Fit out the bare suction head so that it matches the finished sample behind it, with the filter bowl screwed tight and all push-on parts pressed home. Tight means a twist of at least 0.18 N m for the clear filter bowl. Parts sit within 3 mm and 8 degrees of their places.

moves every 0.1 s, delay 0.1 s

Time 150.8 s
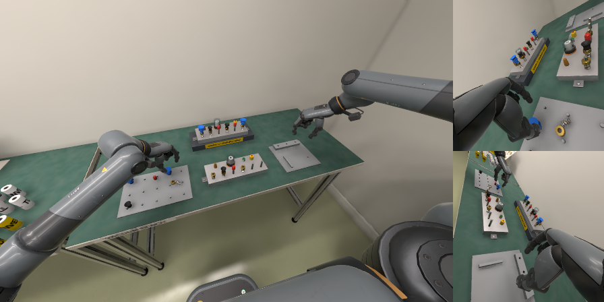C545 R580599377496600501412496546029t517515623i526577625m506544575r487540567e614530284 L440618350503600503461504408028t517484623i526423625m506456575r487460566e388593248 E486545

L495503501
L500500500
hold
L501501499t500497500i500503500
L501507499t500495500i499505500
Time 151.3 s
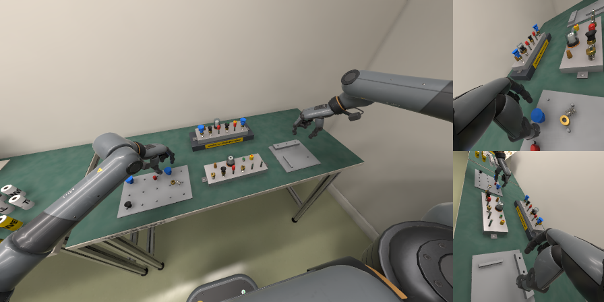C545 R580599377496600501412496546029t517515623i526577625m506544575r487540567e614530284 L437620350503600503461504408028t517484623i526423625m506456575r487460566e387593248 E486545

L501513499t500495500
L501513499t500496500i499505500
L501510500t500496500i499505500
L500506500i499505500
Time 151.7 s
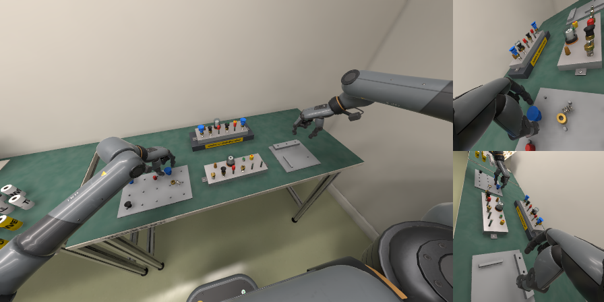C545 R580599377496600501412496546029t517515623i526577625m506544575r487540567e614530283 L438624350503600503461504408020t517479623i526429625m506456575r487460566e388594247 E486545

Lt500496500i499505500
Lt500496500i499505500
Lt500496500i499505500
Lt500496500i499506500
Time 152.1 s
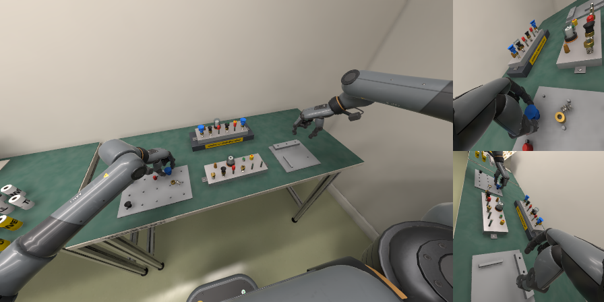C545 R580599377496600501412496546029t517515623i526577625m506544575r487540567e614530283 L438626350503600503461504408013t517475624i525435625m506456575r487460566e388595247 E486545

L500499500t501497500i500504499
L500495500t501493498i500507497m500500497r500499498
L502489499t501492498r500500497
L514485497t501490498i499509498m500500497
